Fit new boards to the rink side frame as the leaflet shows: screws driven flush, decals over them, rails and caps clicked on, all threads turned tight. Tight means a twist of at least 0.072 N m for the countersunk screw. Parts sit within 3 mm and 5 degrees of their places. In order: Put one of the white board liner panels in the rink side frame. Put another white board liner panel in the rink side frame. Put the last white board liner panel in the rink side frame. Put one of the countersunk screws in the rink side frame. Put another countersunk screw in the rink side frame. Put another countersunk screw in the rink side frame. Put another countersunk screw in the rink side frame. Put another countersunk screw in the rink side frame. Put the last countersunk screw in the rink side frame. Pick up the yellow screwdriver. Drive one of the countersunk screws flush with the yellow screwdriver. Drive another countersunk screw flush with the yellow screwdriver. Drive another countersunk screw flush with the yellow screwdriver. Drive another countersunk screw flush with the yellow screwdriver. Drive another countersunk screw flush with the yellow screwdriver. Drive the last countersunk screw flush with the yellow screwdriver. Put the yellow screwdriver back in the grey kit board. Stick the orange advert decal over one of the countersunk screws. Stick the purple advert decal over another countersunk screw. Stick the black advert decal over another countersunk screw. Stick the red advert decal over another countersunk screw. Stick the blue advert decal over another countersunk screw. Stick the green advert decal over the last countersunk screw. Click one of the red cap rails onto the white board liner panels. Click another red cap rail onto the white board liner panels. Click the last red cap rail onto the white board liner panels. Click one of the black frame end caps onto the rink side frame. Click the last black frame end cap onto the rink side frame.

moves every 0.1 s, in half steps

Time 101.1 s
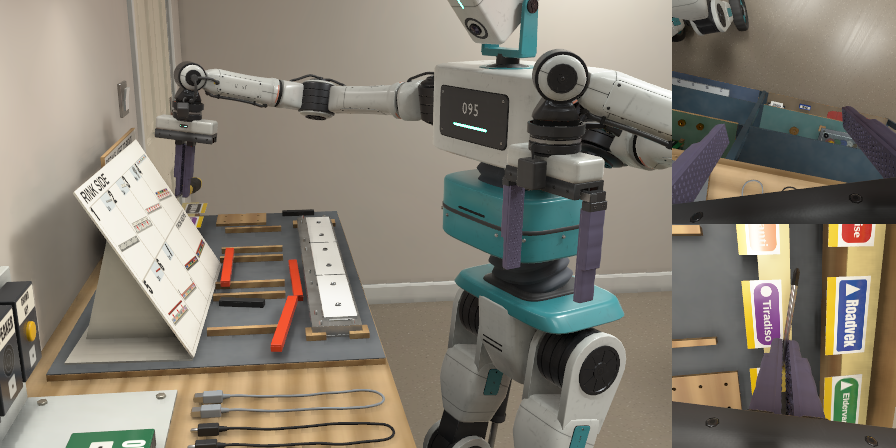C516 R410607669488599495401488513005e486558697 L565592485500600500545500410128e635551478

R571432450475536494500
R573434444474540491500
R575442438471544489500
R569462426465552484500
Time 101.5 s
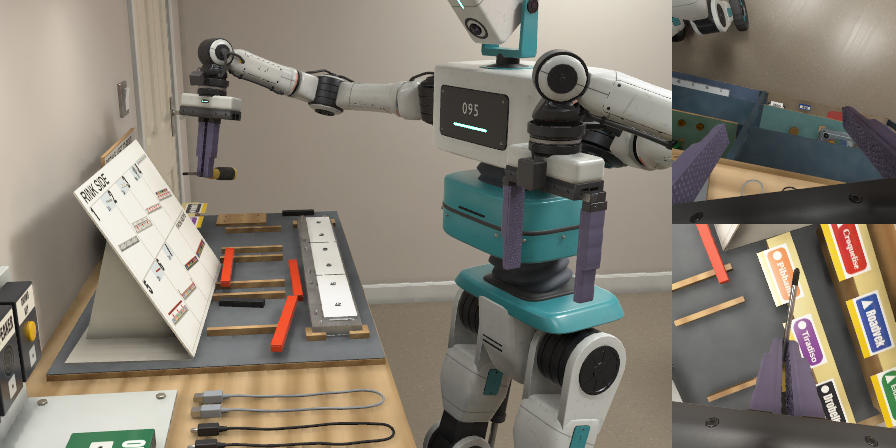C516 R426593656489597478410499544005e492556706 L565592485500600500545500410128e635551478

R563480414461558479500
R557490408459560475500
R557492405458560472500
R555492404459558468500
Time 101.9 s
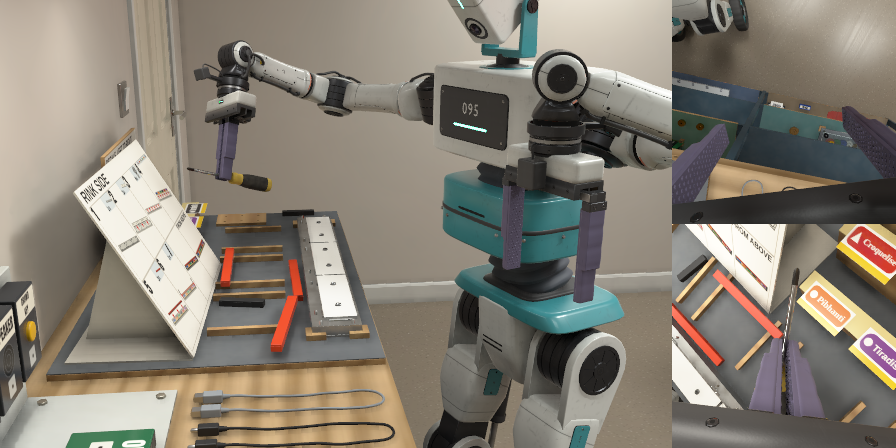C516 R438592637491589455441531574005e497558712 L565592485500600500545500410128e635551478

R554494406458556462500
R554494406458554459500
R556492407459552458500
R556490407460550453500
